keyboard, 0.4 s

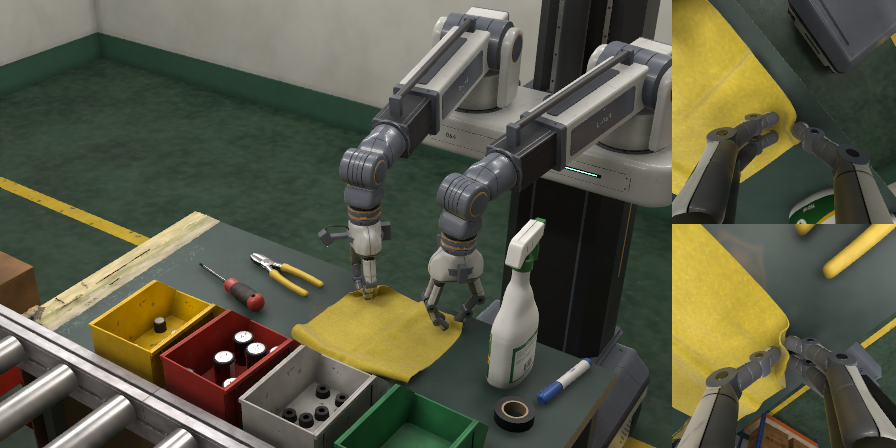R 51 971 1433, 3 100 -2, -17 3 98, 3, tips 0 -12 145, 12 9 146, -12 9 146. L 197 971 1340, -3 100 2, 99 2 17, 14, tips 0 18 146, 12 -13 147, -12 -13 147. Camera 990, 0 50 86, 100 0 0

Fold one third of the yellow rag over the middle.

R> a3 w22 i1 j1 z15 thumb 0 -1 0 index 0 1 0 middle 0 2 0 L> d8 f1 w1 k1 l1 z25 thumb 0 2 0 index 0 -5 0 middle 0 -5 0
